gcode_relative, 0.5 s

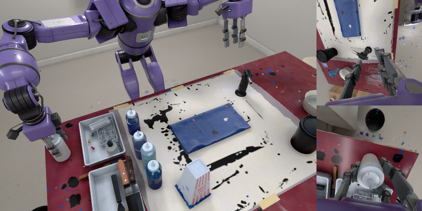R 550 -541 72, 0 0 -100, -100 0 0, 53. L 482 290 261, 26 7 -96, -96 -13 -27, 44. Camera 1089 -334 708, -64 26 -72, 40 92 -3

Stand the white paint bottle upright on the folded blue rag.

T1 G91 G1 X1.7 Y7.2 Z36.5 A0.0 B0.0 C0.0 S49.4
